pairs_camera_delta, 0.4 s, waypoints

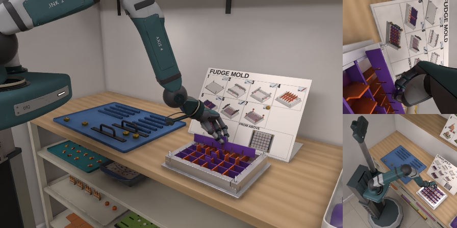R 173 88 921, 51 86 0, 59 -35 73, 0, tips 14 40 124, 24 52 125, 6 54 125. Base. Camera 1309, 0 -95 -33

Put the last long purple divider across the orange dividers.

position x=+8 y=-3 z=-8 rotation rx=+2.8 ry=+2.6 rz=+5.8 thumb thumb_x=+2 thumb_y=+12 thumb_z=-4 index index_x=-1 index_y=-5 index_z=-2 middle middle_x=+0 middle_y=-5 middle_z=-2 | base forward=+0 left=+0 turn_left=+0.0
